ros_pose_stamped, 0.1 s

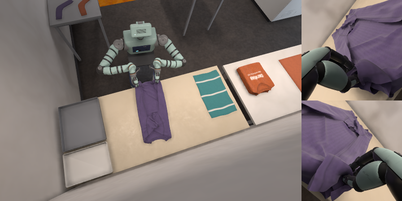R 496 -108 72, 12 2 -99, 99 12 12, 0, tips 15 37 103, 18 50 106, 2 48 105. L 484 102 72, 12 -1 -99, -99 8 -12, 0, tips 15 -37 102, 19 -50 105, 4 -48 104. Base. Camera 1168 -118 1430, -33 8 -94, 18 98 3
right_pose: {position: {x: 0.4958, y: -0.1083, z: 0.0721}, orientation: {x: 0.661, y: 0.748, z: 0.046, w: 0.039}}
right_gripper: {position: 0.0000}
right_thumb: {thumb_x: 0.0146, thumb_y: 0.0366, thumb_z: 0.1029}
right_index: {index_x: 0.0184, index_y: 0.0497, index_z: 0.1059}
right_middle: {middle_x: 0.0021, middle_y: 0.0483, middle_z: 0.1052}
left_pose: {position: {x: 0.4837, y: 0.1018, z: 0.0722}, orientation: {x: -0.675, y: 0.735, z: -0.046, w: 0.041}}
left_gripper: {position: 0.0000}
left_thumb: {thumb_x: 0.0154, thumb_y: -0.0367, thumb_z: 0.1022}
left_index: {index_x: 0.0189, index_y: -0.0501, index_z: 0.1054}
left_middle: {middle_x: 0.0036, middle_y: -0.0484, middle_z: 0.1044}
base: {forward: 0.0000, left: 0.0000, turn_left: 0.000}

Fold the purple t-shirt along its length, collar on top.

right_pose: {position: {x: 0.4917, y: -0.1080, z: 0.0805}, orientation: {x: 0.660, y: 0.748, z: 0.053, w: 0.049}}
right_gripper: {position: 0.0004}
right_thumb: {thumb_x: 0.0176, thumb_y: 0.0654, thumb_z: 0.0857}
right_index: {index_x: 0.0161, index_y: 0.0252, index_z: 0.0934}
right_middle: {middle_x: 0.0038, middle_y: 0.0363, middle_z: 0.0989}
left_pose: {position: {x: 0.4797, y: 0.1024, z: 0.0805}, orientation: {x: -0.675, y: 0.735, z: -0.054, w: 0.049}}
left_thumb: {thumb_x: 0.0175, thumb_y: -0.0638, thumb_z: 0.0860}
left_index: {index_x: 0.0159, index_y: -0.0272, index_z: 0.0942}
left_middle: {middle_x: 0.0042, middle_y: -0.0388, middle_z: 0.0992}
